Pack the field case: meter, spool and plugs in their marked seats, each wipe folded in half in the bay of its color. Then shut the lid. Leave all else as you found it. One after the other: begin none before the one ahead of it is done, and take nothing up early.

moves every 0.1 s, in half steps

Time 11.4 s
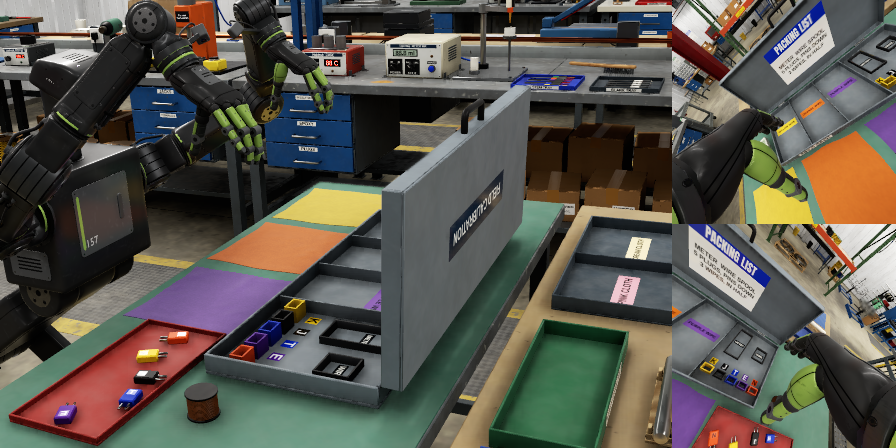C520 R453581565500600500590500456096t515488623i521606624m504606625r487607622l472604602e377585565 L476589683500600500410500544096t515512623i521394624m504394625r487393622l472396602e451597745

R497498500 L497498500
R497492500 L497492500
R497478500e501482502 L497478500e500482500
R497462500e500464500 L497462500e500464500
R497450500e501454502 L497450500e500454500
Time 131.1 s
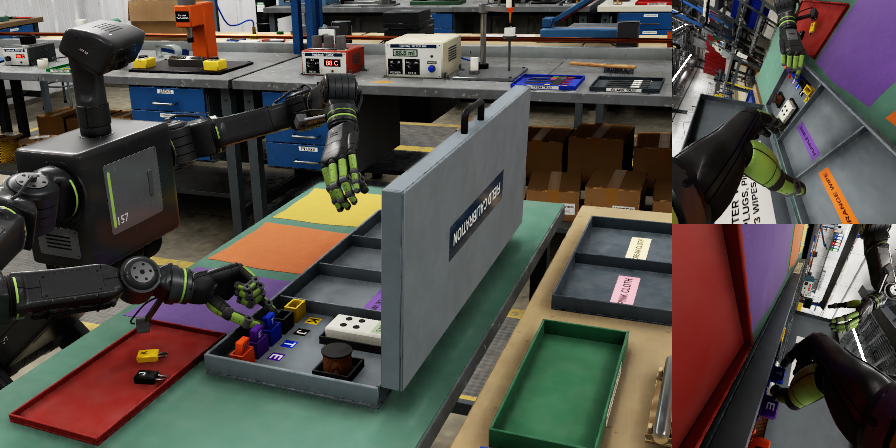C520 R461656569582547468540491591019t515523624i515571626m506544570r490541563l479539557e346622529 L502624631538591483543499590090t515506624i521401626m504400626r487400622l472400605e479601729

Rm500500502r500500502l500500502
hold
Rm500500502
Rm500500502r500500501
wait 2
R498494501
R498486501
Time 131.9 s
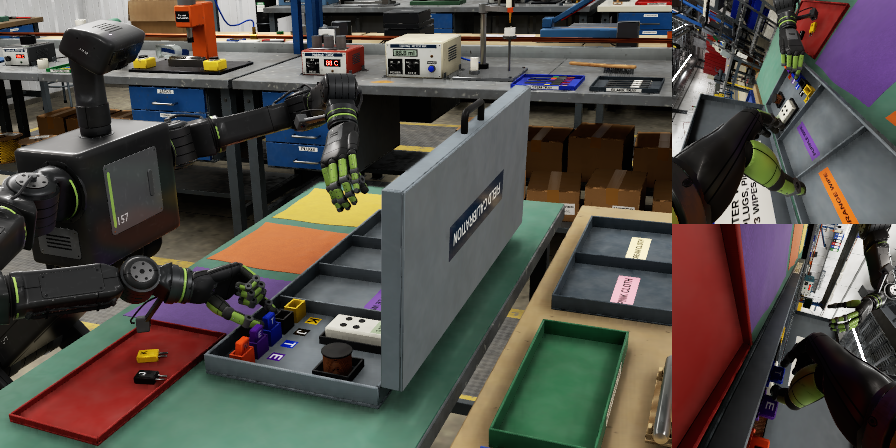C520 R461656569582547468540491591019t515523624i515571626m507544574r490540566l479539559e346622529 L502624631538591483543499590090t515506624i521401626m504400626r487400622l472400605e479601729

R498478501e497498500
R497470502e496500501
R495462504e496494501
R494454502e494486499
R486458498501498502500
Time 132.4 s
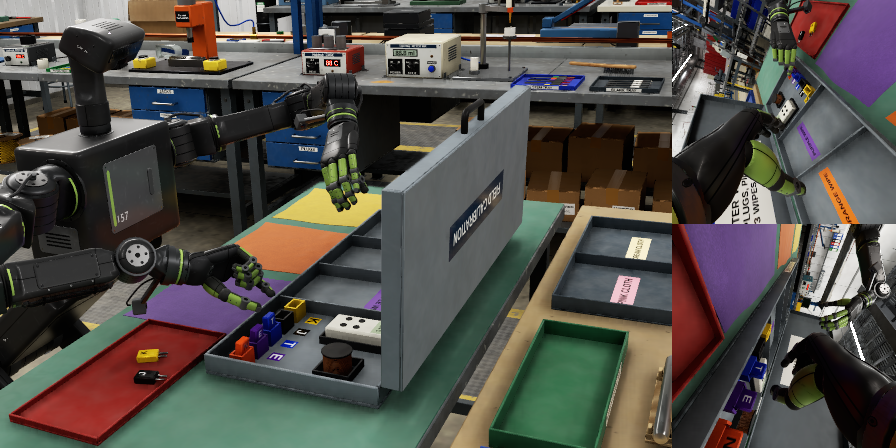C520 R460647569582547469540491591019t515523624i515571626m507544574r490540566l479539559e345620529 L502624632538591483543499590090t515506624i521401626m504400626r487400622l472400605e479601729

R474466490
R459480481500494503500
R448496473498492507500t500499500
R441502468498492507500
R440504466498492507500
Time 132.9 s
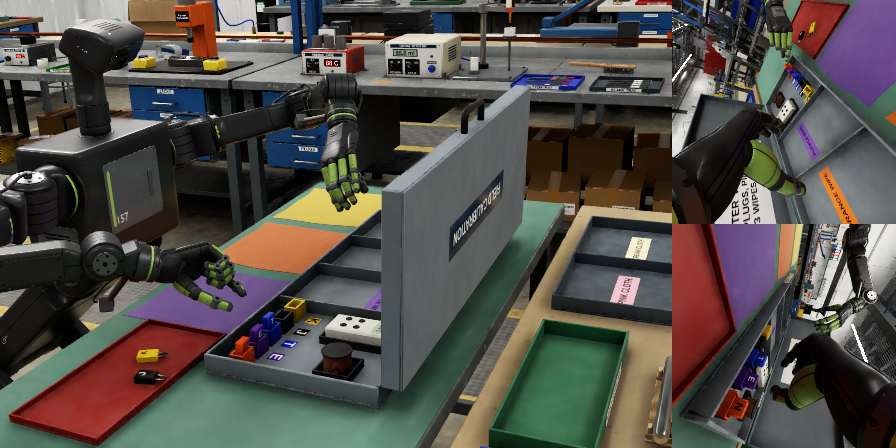C520 R449644564582551472536493593020t515523624i515571626m507544574r490540566l479539559e332614531 L502624631538591483543499590090t515506624i521401626m504400626r487400622l472400605e479601729

R440504466498492507500
R441504465501492507500i500501500
R441504468501490507500
R442504469498490507500
R441502468498490507500e453500527
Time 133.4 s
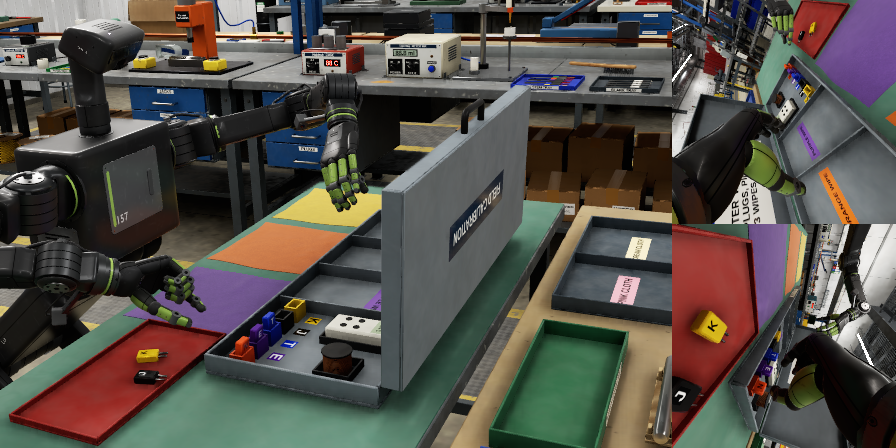C520 R432646553580556479528497596020t515523624i515572626m507544574r490540566l479539559e316611538 L502624631538591483543499590090t515506624i521401626m504400626r487400622l472400605e479601729

R441502468498492507500t500499500
R441502468498492507500
R443504466498492507500
R447510468499492506500
R452514472499492506500
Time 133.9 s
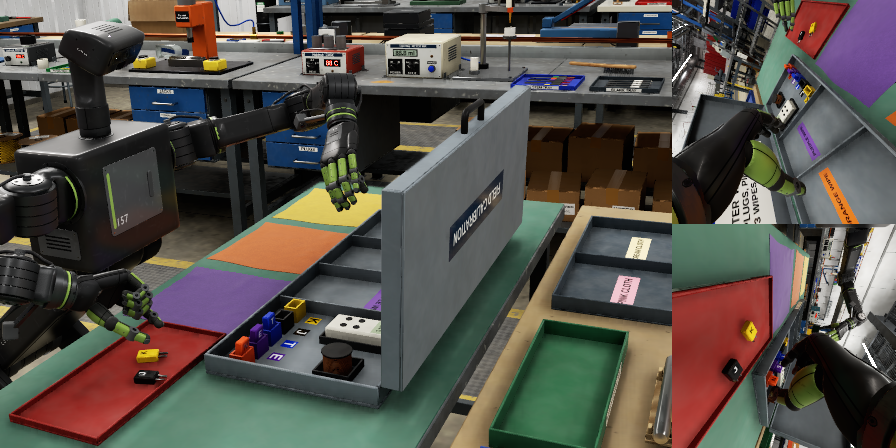C520 R417648545579560484521499598021t515522624i515572626m507544574r490540566l479539559e305610545 L502624631538591483543499590090t515506624i521401626m504400626r487400622l472400605e479601729

R463520479499494506500
R476526486
R488534494500498503500e497508500
R494538499
R498532501498500501500
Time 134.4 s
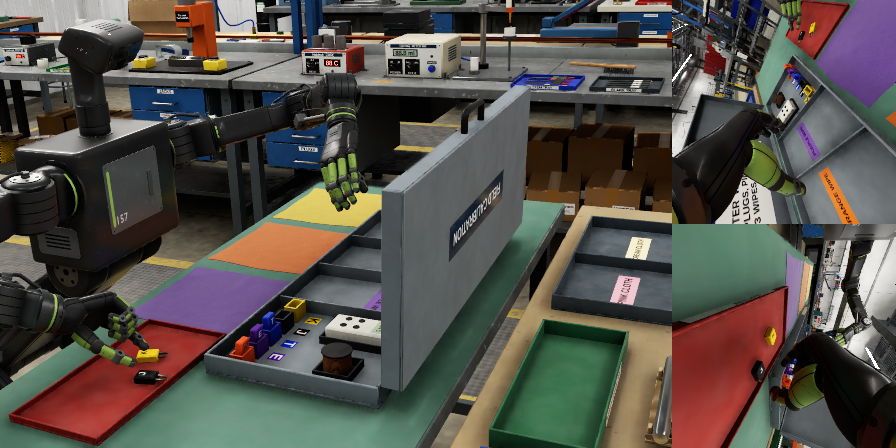C520 R412657542578561486518499598021t515522624i515572626m507544574r490540566l479539559e303611547 L502624631538591483543499590090t515506624i521401626m504400626r487400622l472400605e479601729

R498524501
R501510502
R501502502
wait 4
R501498502
hold
hold
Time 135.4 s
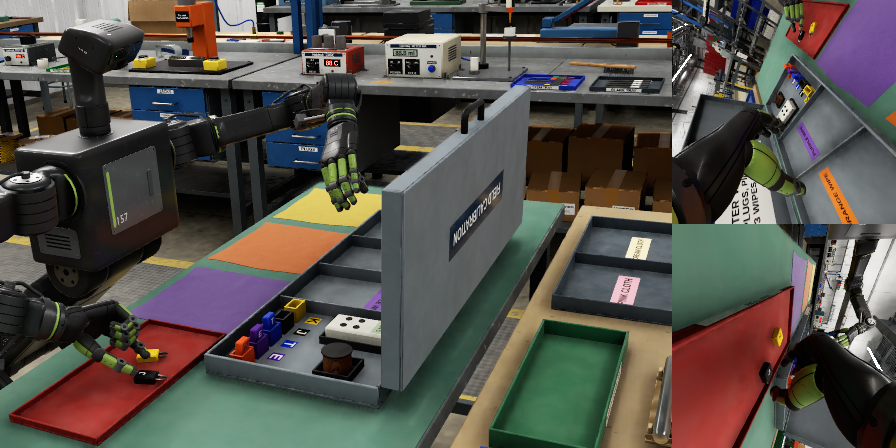C520 R412659542577562485519500598021t515522624i515572626m507544574r490540566l479539559e304611546 L502624631538591483543499590090t515506624i521401626m504400626r487400622l472400605e479601729

hold
R501502502
R501506502
R500512503
R500516503
R500516503
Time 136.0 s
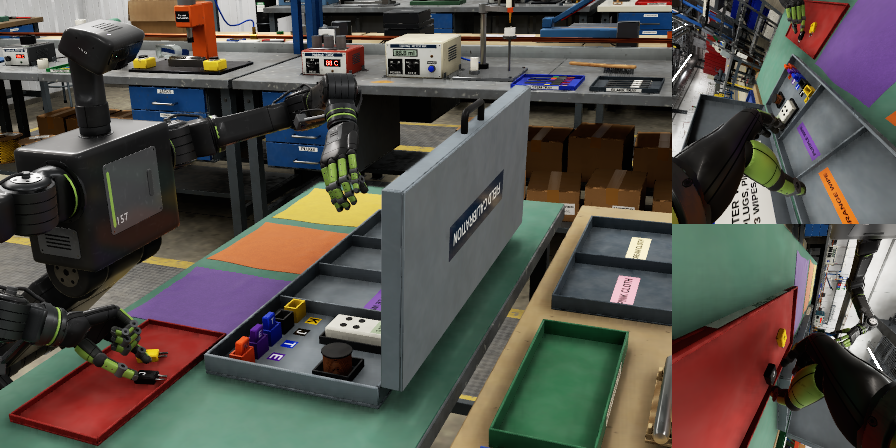C520 R412662542577562485519500598021t515522624i515572626m507544574r490540566l479539559e304611546 L502624631538591483543499590090t515506624i521401626m504400626r487400622l472400605e479601729

R500514503
R500512503
R500510503
R500506503
R500504503
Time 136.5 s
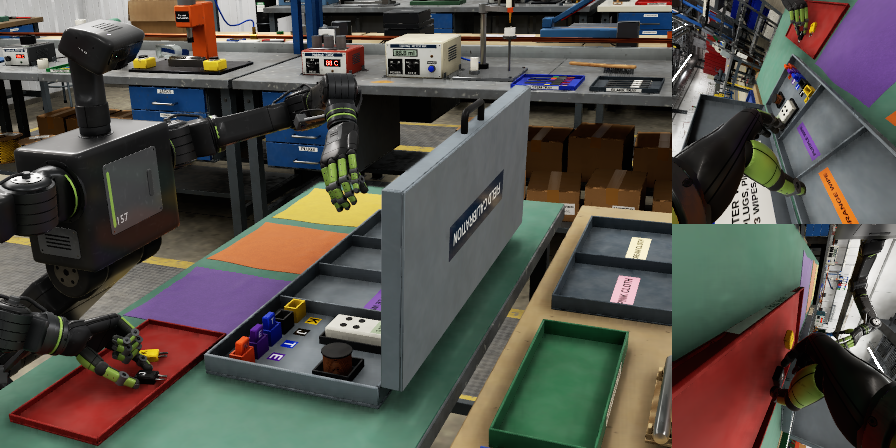C520 R412665542577562485519500598021t515522624i515572626m507544574r490540566l479539559e305611545 L502624631538591483543499590090t515506624i521401626m504400626r487400622l472400605e479601729

hold
hold
Rt500505500i500495500
hold
Rt500501500i500498500
